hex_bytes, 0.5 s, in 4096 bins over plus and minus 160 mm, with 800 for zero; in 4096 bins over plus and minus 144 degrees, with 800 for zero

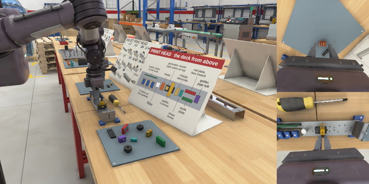R -190 379 926, 0 100 0, 43 0 -90, 8. L -231 384 1283, 0 100 0, 59 0 81, 38. Base. Camera 1329, 0 34 94, 100 0 0

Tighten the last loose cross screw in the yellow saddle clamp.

7FD7E6801806800988FF5800800800800800800A73800800800
